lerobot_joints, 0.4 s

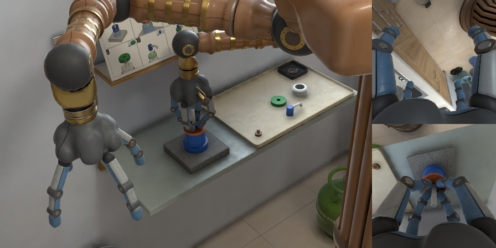R joints -34 63 -68 60 56 -93 30, 447 434 126, -1 0 -100, 54 84 -1, 23, tips 0 -21 178, 22 -1 178, 0 22 178, -21 0 177. L joints 51 92 80 119 -96 -97 -46, -65 729 400, 0 0 -100, 57 -82 0, 195, tips 0 110 179, 110 0 179, 0 -110 179, -110 0 179. Torso joints 405. Camera -844 661 1107, 79 -12 -60, -21 -97 -8
{"right_j1.pos": -34.2, "right_j2.pos": 62.8, "right_j3.pos": -68.1, "right_j4.pos": 59.7, "right_j5.pos": 56.0, "right_j6.pos": -93.3, "right_j7.pos": 30.4, "right_grip.pos": 12, "right_thumb_x.pos": 0.0, "right_thumb_y.pos": -21.2, "right_thumb_z.pos": 178.2, "right_index_x.pos": 21.6, "right_index_y.pos": -0.5, "right_index_z.pos": 177.9, "right_middle_x.pos": 0.3, "right_middle_y.pos": 21.8, "right_middle_z.pos": 177.6, "right_ring_x.pos": -21.4, "right_ring_y.pos": -0.1, "right_ring_z.pos": 177.4, "left_j1.pos": 51.1, "left_j2.pos": 92.5, "left_j3.pos": 80.4, "left_j4.pos": 118.8, "left_j5.pos": -96.5, "left_j6.pos": -97.1, "left_j7.pos": -45.7, "left_grip.pos": 100, "left_thumb_x.pos": 0.0, "left_thumb_y.pos": 109.8, "left_thumb_z.pos": 178.8, "left_index_x.pos": 109.8, "left_index_y.pos": 0.0, "left_index_z.pos": 178.8, "left_middle_x.pos": 0.0, "left_middle_y.pos": -109.9, "left_middle_z.pos": 178.8, "left_ring_x.pos": -109.8, "left_ring_y.pos": 0.0, "left_ring_z.pos": 178.8, "t1.pos": 404.6}

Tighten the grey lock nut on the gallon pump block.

{"right_j1.pos": -35.7, "right_j2.pos": 60.2, "right_j3.pos": -62.1, "right_j4.pos": 59.6, "right_j5.pos": 50.4, "right_j6.pos": -95.6, "right_j7.pos": 74.9, "right_grip.pos": 4, "right_thumb_x.pos": 0.0, "right_thumb_y.pos": -5.2, "right_thumb_z.pos": 169.6, "right_index_x.pos": -3.1, "right_index_y.pos": 0.5, "right_index_z.pos": 163.1, "right_middle_x.pos": -0.3, "right_middle_y.pos": -1.7, "right_middle_z.pos": 163.9, "right_ring_x.pos": 0.5, "right_ring_y.pos": -0.5, "right_ring_z.pos": 164.5, "left_j1.pos": 51.0, "left_j2.pos": 92.5, "left_j3.pos": 80.4, "left_j4.pos": 118.8, "left_j5.pos": -96.4, "left_j6.pos": -97.1, "left_j7.pos": -45.7, "left_grip.pos": 100, "left_thumb_x.pos": 0.0, "left_thumb_y.pos": 109.8, "left_thumb_z.pos": 178.8, "left_index_x.pos": 109.9, "left_index_y.pos": 0.0, "left_index_z.pos": 178.8, "left_middle_x.pos": 0.0, "left_middle_y.pos": -109.9, "left_middle_z.pos": 178.8, "left_ring_x.pos": -109.9, "left_ring_y.pos": 0.0, "left_ring_z.pos": 178.8, "t1.pos": 405.0}
